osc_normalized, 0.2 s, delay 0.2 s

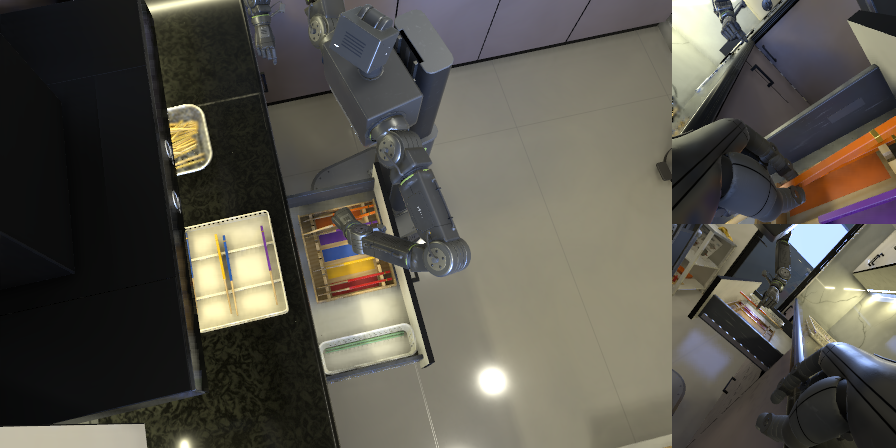R 202 -391 218, 9 33 -94, 25 91 34, 1, tips 19 27 105, 18 52 106, 4 29 64, -7 28 54, -17 30 50. L 228 211 124, 1 -14 -99, -4 99 -14, 0, tips 15 -32 104, 18 -47 106, 5 -29 64, -8 -28 55, -17 -30 49. Base. Camera 508 748 1847, -14 -30 -94, -90 44 -1

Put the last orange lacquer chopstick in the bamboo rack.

[0.003, -0.001, -0.001, 0.000, 0.000, 0.000, 0.98, 0.000, 0.000, 0.000, 0.000, 0.000, 0.000, 0.000, 0.000, 0.000, 0.000, 0.000, 0.000, 0.000, 0.000, 0.000, -0.020, -0.056, -0.130, -0.016, 0.007, -0.104, 1.00, 0.000, 0.000, 0.000, 0.000, 0.000, 0.000, 0.000, 0.000, 0.000, 0.000, 0.000, 0.000, 0.000, 0.000, 0.000, 0.000, 0.000, 0.000]
